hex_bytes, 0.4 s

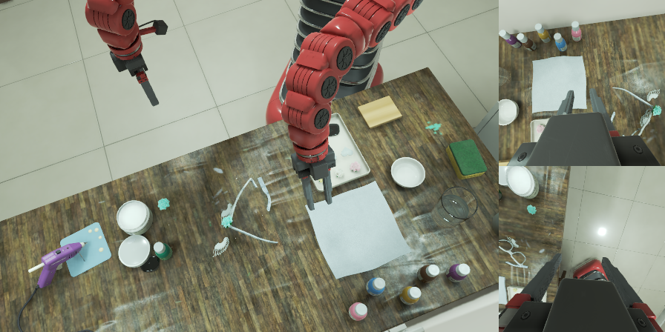R -307 803 601, 1 100 0, -43 0 90, 80. L 91 870 320, 15 89 -43, -95 0 -32, 30. Camera 1021, -7 90 43, 100 7 0

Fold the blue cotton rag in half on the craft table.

8067F89D38008008000007238069A28008008009E8
